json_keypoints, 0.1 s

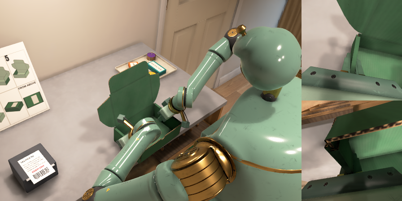R 457 -96 25, 45 1 -89, -3 100 0, 9. L 454 124 27, 58 2 -82, 3 -100 0, 9. Base. Camera -131 626 954, 50 -55 -67, -68 -73 8
{"right": {"points": [402.0, -97.1, 131.5, 457.0, -110.6, 24.7, 456.2, -81.3, 24.5]}, "left": {"points": [385.2, 121.9, 125.2, 454.9, 109.5, 27.2, 454.0, 138.5, 27.2]}, "base": [0.0, 0.0, 0.000]}

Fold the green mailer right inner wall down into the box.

{"right": {"points": [400.8, -95.8, 117.0, 457.9, -116.1, 11.1, 456.6, -71.7, 11.2]}, "left": {"points": [385.1, 121.4, 122.4, 455.7, 113.3, 25.2, 455.1, 133.3, 25.2]}, "base": [0.1, 0.0, 0.000]}
